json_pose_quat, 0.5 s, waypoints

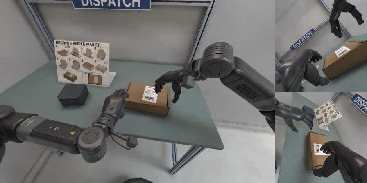R 419 -150 163, 1 0 -100, 75 66 1, 69, tips 15 5 124, 21 89 125, 4 88 125, -13 90 122, -28 92 108. L 419 31 111, 64 -19 -74, -71 21 -67, 70, tips 15 -4 124, 21 -89 125, 4 -90 125, -12 -90 121, -28 -91 109. Base. Head -4 40. Camera 102 -6 493, 72 -5 -69, -7 -100 0
{"right": {"position": [0.419, -0.150, 0.163], "rotation": [0.004, 0.414, 0.910, 0.001], "gripper": 0.069, "thumb": [0.015, 0.005, 0.124], "index": [0.021, 0.089, 0.125], "middle": [0.004, 0.088, 0.125], "ring": [-0.013, 0.090, 0.122], "little": [-0.028, 0.092, 0.108]}, "left": {"position": [0.419, 0.031, 0.111], "rotation": [0.214, -0.557, 0.749, -0.287], "gripper": 0.070, "thumb": [0.015, -0.004, 0.124], "index": [0.021, -0.089, 0.125], "middle": [0.004, -0.090, 0.125], "ring": [-0.012, -0.090, 0.121], "little": [-0.028, -0.091, 0.109]}, "base": [0.000, 0.000, 0.000], "head": [-0.067, 0.707]}

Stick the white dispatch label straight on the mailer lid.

{"right": {"position": [0.394, -0.173, 0.183], "rotation": [0.000, 0.413, 0.911, -0.002], "gripper": 0.070, "index": [0.021, 0.090, 0.125], "little": [-0.028, 0.091, 0.109]}, "left": {"position": [0.421, 0.041, 0.119], "rotation": [0.216, -0.559, 0.748, -0.286], "gripper": 0.071, "middle": [0.004, -0.089, 0.125], "little": [-0.028, -0.091, 0.108]}, "base": [0.000, 0.000, -0.001]}
